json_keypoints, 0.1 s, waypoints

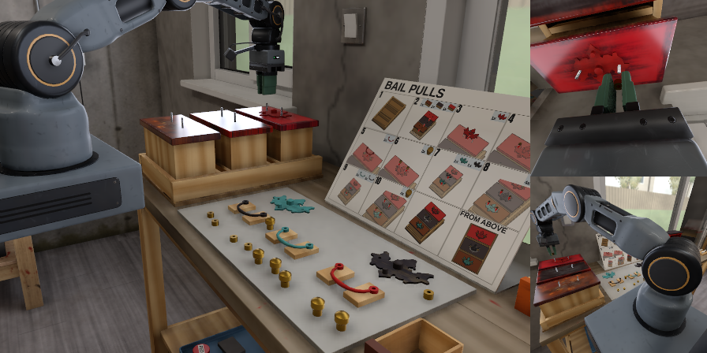R 654 189 210, 0 0 -100, 9 100 0, 13. Base. Camera -81 -795 376, 56 76 -32, 80 -60 0
{"arm": {"points": [654.4, 189.5, 330.3, 653.0, 172.5, 210.3, 655.9, 205.3, 210.2]}, "base": [0.0, 0.0, 0.000]}

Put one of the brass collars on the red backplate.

{"arm": {"points": [656.2, 188.8, 320.7, 655.7, 178.5, 200.7, 657.5, 198.4, 200.6]}}
